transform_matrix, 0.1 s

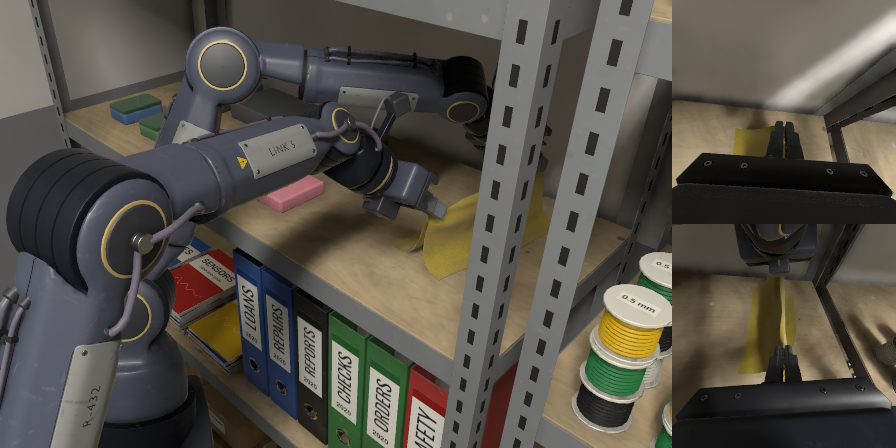R 475 276 1044, 69 36 -63, 61 -75 24, 2. L 656 420 1044, 67 35 -65, 62 -75 24, 3. Camera 332 -462 1485, 1 85 -53, 100 0 1
right matrix: 0.385 0.613 0.690 0.475 0.555 -0.751 0.359 0.276 0.738 0.245 -0.629 1.044; gripper: 0.002
left matrix: 0.406 0.616 0.675 0.656 0.564 -0.750 0.346 0.420 0.719 0.240 -0.652 1.044; gripper: 0.003

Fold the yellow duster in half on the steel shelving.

right matrix: 0.319 0.625 0.712 0.498 0.616 -0.708 0.345 0.252 0.720 0.329 -0.611 1.073; gripper: 0.000
left matrix: 0.329 0.628 0.705 0.674 0.614 -0.709 0.346 0.405 0.718 0.319 -0.619 1.073; gripper: 0.001
